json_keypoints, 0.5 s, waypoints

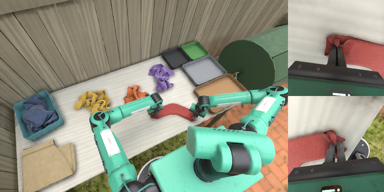R 348 -349 19, 0 0 -100, -84 -54 0, 7. L 497 -84 16, 0 0 -100, -3 -100 0, 3. Base. Camera 87 221 1067, 47 -25 -85, -44 -90 2
{"right": {"points": [347.8, -348.4, 139.2, 358.9, -341.5, 19.2, 336.6, -355.9, 19.2]}, "left": {"points": [496.8, -83.6, 136.5, 496.1, -94.9, 16.5, 496.9, -72.2, 16.5]}, "base": [0.0, 0.0, 0.000]}

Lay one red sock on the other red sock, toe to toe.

{"right": {"points": [356.5, -342.7, 166.3, 365.6, -337.2, 46.3, 347.4, -348.9, 46.3]}, "left": {"points": [496.8, -83.5, 131.6, 495.8, -94.3, 11.6, 496.5, -72.7, 11.6]}, "base": [0.0, -0.1, 0.000]}
